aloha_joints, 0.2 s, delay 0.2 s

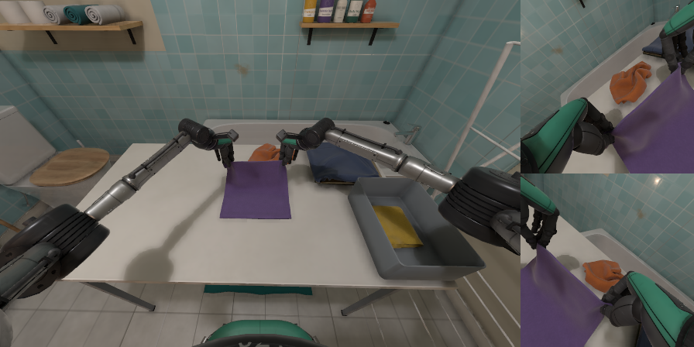R joints 72 33 -78 75 61 -48 34, 627 -89 122, -4 17 -98, 97 26 1, 0, tips 15 43 124, 22 51 126, 4 47 126, -12 47 122, -28 49 109. L joints 54 27 -47 76 44 -62 24, 627 114 121, -4 -14 -99, -98 22 1, 0, tips 13 -38 124, 22 -48 125, 5 -48 126, -12 -47 122, -28 -48 109. Torso joints 314. Base. Head 0 41. Camera 110 0 573, 71 0 -70, 0 -100 0
[0.935, 0.471, -0.827, 1.333, 0.773, -1.090, 0.413, 0.00, 0.013, -0.038, 0.124, 0.022, -0.048, 0.125, 0.005, -0.048, 0.126, -0.012, -0.047, 0.122, -0.028, -0.048, 0.109, 1.250, 0.577, -1.355, 1.314, 1.072, -0.839, 0.589, 0.00, 0.015, 0.043, 0.124, 0.022, 0.051, 0.126, 0.004, 0.047, 0.126, -0.012, 0.047, 0.122, -0.028, 0.049, 0.109, 0.314, 0.000, 0.000, 0.000, -0.001, 0.721]

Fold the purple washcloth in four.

[0.845, 0.551, -0.829, 1.505, 0.735, -1.099, 0.497, 0.00, 0.021, -0.083, 0.098, 0.018, -0.024, 0.111, 0.005, -0.034, 0.118, -0.012, -0.048, 0.122, -0.028, -0.049, 0.109, 1.202, 0.662, -1.364, 1.479, 0.981, -0.841, 0.701, 0.00, 0.021, 0.083, 0.098, 0.017, 0.024, 0.112, 0.006, 0.034, 0.118, -0.012, 0.048, 0.122, -0.028, 0.049, 0.109, 0.314, 0.000, 0.000, 0.000, -0.002, 0.722]
